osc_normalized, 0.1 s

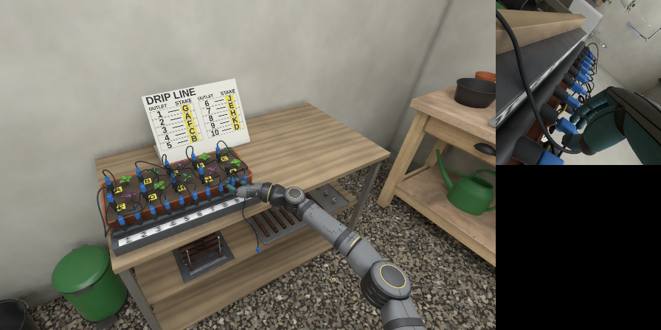R 775 92 943, 98 15 -11, -13 98 15, 17, tips 12 24 105, 17 54 106, 4 54 105. Base. Camera 152 310 1544, 71 -31 -63, -40 -92 0

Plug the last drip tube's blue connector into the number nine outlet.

[0.005, -0.001, 0.018, 0.049, 0.003, 0.000, 0.56, 0.000, 0.000, 0.000, 0.000, 0.000, 0.000, 0.000, 0.000, 0.000, 0.000, 0.000, 0.000]
